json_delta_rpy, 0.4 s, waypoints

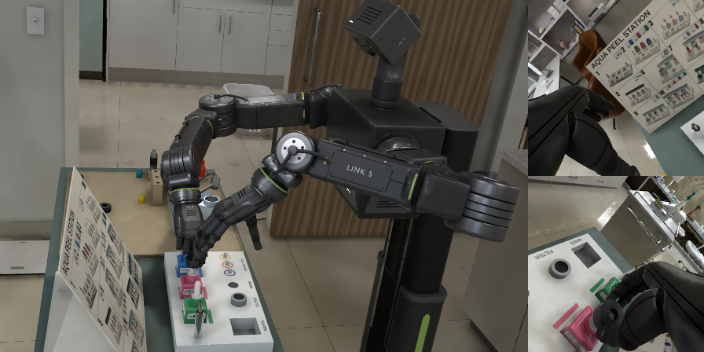R 471 115 127, 0 0 -100, -14 99 0, 26, tips 12 18 105, 20 57 105, 5 57 105, -9 36 47, -18 36 43. L 453 344 289, 0 0 -100, -100 0 0, 81, tips 13 10 103, 18 -89 104, 3 -90 105, -11 -90 102, -24 -88 86. Base. Camera 678 1288 836, -25 -88 -39, -97 23 11

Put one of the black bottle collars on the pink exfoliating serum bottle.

{"right": {"position": {"x": 1.9, "y": -0.5, "z": -10.0}, "rotation": {"roll": 0.3, "pitch": -0.1, "yaw": 0.0}, "grip": 0.13, "thumb": {"thumb_x": 0.9, "thumb_y": 14.4, "thumb_z": -3.1}, "index": {"index_x": -1.1, "index_y": -7.2, "index_z": -2.0}, "middle": {"middle_x": 0.0, "middle_y": -7.6, "middle_z": -2.4}, "ring": {"ring_x": -0.1, "ring_y": 0.2, "ring_z": -0.1}, "little": {"little_x": 0.4, "little_y": -0.4, "little_z": 0.3}}, "left": {"position": {"x": -0.1, "y": -0.5, "z": -0.3}, "rotation": {"roll": 0.0, "pitch": -0.1, "yaw": 0.0}}, "base": {"forward": 0.0, "left": -0.2, "turn_left": 0.0}}
